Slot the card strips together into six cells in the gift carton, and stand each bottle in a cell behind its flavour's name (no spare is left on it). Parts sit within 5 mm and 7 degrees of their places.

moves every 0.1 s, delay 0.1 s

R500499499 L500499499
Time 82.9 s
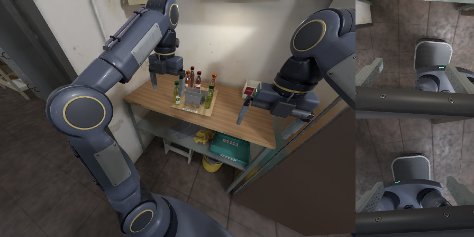C544 R562570307500600500589500453110e575538235 L490565354500600500589500454110e452539294 E527543

R500498499 L500497499
R500493499e500494500 L500493499e500494500
R500487498e500486500 L500487498e499486499
R500480498e500479500 L500480498e499479499
R500476499e500478501 L499475498e501478501
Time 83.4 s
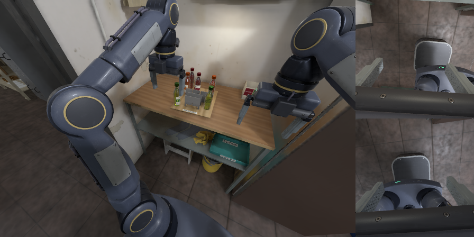C544 R562569307500600500589500453110e575538235 L491565354500600500589500454110e452539294 E527543

R500472499e499478503 L500472499e503478501
R500473499e499478502 L500473499e504478500
R499475499e500477501 L500475499e502477500
R499477498e500477500 L500477499e499477501
R500477498e500478500 L500477499e501477500
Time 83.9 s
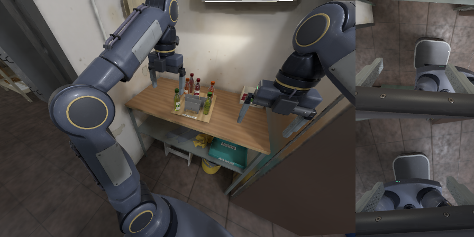C544 R562568307500600500589500454110e575540235 L490564354500600500589500454110e453541294 E527543

R500476499e500478500 L500476499e501477499
R500477499e500478500 L500477498e499478500
R500477499e500478500 L499477499e500478500
R500477498e500478500 L500477499e501478500
R500478498e500478500 L501477498e500478501
